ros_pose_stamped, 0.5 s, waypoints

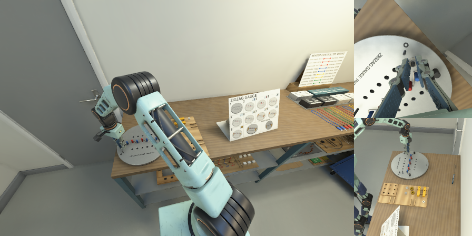R 485 370 52, 0 0 -100, 50 87 0, 15. Base. Camera 1 118 693, 71 -15 -69, -20 -98 0
pose: {position: {x: 0.4849, y: 0.3698, z: 0.0517}, orientation: {x: -0.258, y: -0.966, z: 0.001, w: 0.001}}
gripper: {position: 0.0147}
base: {forward: 0.0000, left: 0.0000, turn_left: 0.000}

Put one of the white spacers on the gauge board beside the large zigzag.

pose: {position: {x: 0.4849, y: 0.3699, z: 0.0382}, orientation: {x: -0.258, y: -0.966, z: 0.001, w: 0.001}}
gripper: {position: 0.0076}
base: {forward: -0.0001, left: 0.0000, turn_left: 0.000}
